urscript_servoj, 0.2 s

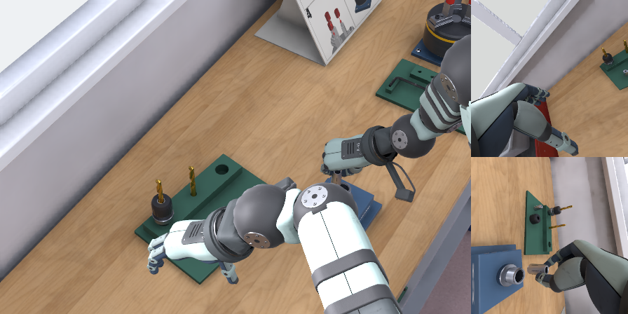R joints 151 8 -48 135 -40 19 -65, 407 -403 134, 13 -35 -93, 95 30 3, 5, tips 13 28 104, 13 53 105, 5 38 53, -8 36 47. L joints 152 -2 58 84 60 -28 -4, 509 -18 347, 0 0 -100, -100 0 0, 81, tips 13 10 103, 18 -89 104, 3 -89 105, -11 -90 102. Torso joints 731. Base. Camera 258 470 1229, 23 -59 -77, -94 -35 -1
servoj([2.6334, 0.1418, -0.8338, 2.3554, -0.6947, 0.3352, -1.1397]) # right
rq_move(240) # right
set_thumb([0.013, 0.028, 0.104]) # right
set_index([0.013, 0.053, 0.105]) # right
set_middle([0.005, 0.038, 0.053]) # right
set_ring([-0.008, 0.036, 0.047]) # right
servoj([2.6574, -0.0284, 1.0187, 1.4659, 1.0512, -0.4940, -0.0701]) # left
rq_move(0) # left
set_thumb([0.013, 0.010, 0.103]) # left
set_index([0.018, -0.089, 0.104]) # left
set_middle([0.003, -0.089, 0.105]) # left
set_ring([-0.011, -0.090, 0.102]) # left
set_torso([0.731])
set_base([0.000, 0.000, 0.0000])

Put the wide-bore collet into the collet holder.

servoj([2.6463, 0.1697, -0.8610, 2.3765, -0.7085, 0.3358, -1.1922]) # right
rq_move(255) # right
set_thumb([0.014, 0.038, 0.101]) # right
set_index([0.015, 0.043, 0.102]) # right
set_ring([-0.008, 0.035, 0.048]) # right
